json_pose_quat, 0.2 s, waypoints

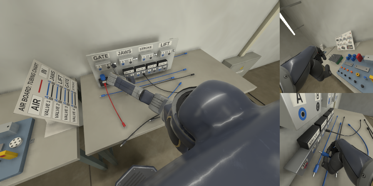R 609 -397 901, 46 -17 -87, -35 -94 0, 2, tips 19 34 106, 19 57 107, 6 45 62, -10 44 55, -22 42 50. L 480 414 1204, 47 32 -82, -67 -47 -57, 9, tips 18 -30 106, 18 -64 108, 7 -43 75, -10 -40 66, -22 -39 60. Base. Head -42 50. Camera 91 -51 1513, 48 -43 -77, -67 -74 0
{"right": {"position": [0.609, -0.397, 0.901], "rotation": [0.043, 0.952, -0.173, 0.247], "gripper": 0.002, "thumb": [0.019, 0.034, 0.106], "index": [0.019, 0.057, 0.107], "middle": [0.006, 0.045, 0.062], "ring": [-0.010, 0.044, 0.055], "little": [-0.022, 0.042, 0.050]}, "left": {"position": [0.480, 0.414, 1.204], "rotation": [0.266, -0.845, 0.443, -0.141], "gripper": 0.009, "thumb": [0.018, -0.030, 0.106], "index": [0.018, -0.064, 0.108], "middle": [0.007, -0.043, 0.075], "ring": [-0.010, -0.040, 0.066], "little": [-0.022, -0.039, 0.060]}, "base": [0.000, 0.000, 0.000], "head": [-0.732, 0.872]}

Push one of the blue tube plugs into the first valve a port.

{"right": {"rotation": [0.043, 0.953, -0.173, 0.247], "gripper": 0.000, "thumb": [0.019, 0.044, 0.102], "index": [0.021, 0.047, 0.102], "ring": [-0.011, 0.044, 0.055]}, "left": {"position": [0.481, 0.414, 1.204], "little": [-0.021, -0.038, 0.059]}, "head": [-0.730, 0.872]}
